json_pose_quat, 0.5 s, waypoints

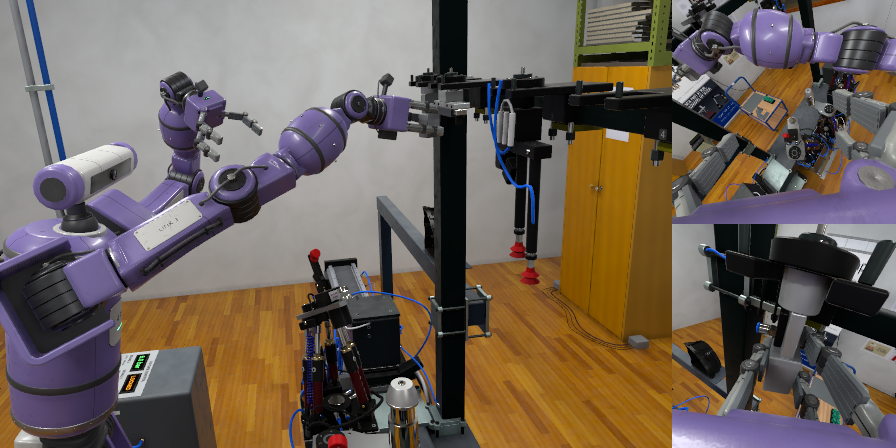R 839 203 1573, 90 40 -20, 41 -91 1, 35. L 359 220 1554, 64 -54 -54, -72 -68 -17, 128. Camera 448 -1118 1718, 9 95 -29, 99 -12 -6
{"right": {"position": [0.839, 0.203, 1.573], "rotation": [0.129, -0.758, -0.163, -0.618], "gripper": 0.035}, "left": {"position": [0.359, 0.220, 1.554], "rotation": [0.117, 0.789, -0.385, 0.464], "gripper": 0.128}}

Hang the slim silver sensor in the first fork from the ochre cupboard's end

{"right": {"gripper": 0.055}, "left": {"position": [0.358, 0.220, 1.554]}}
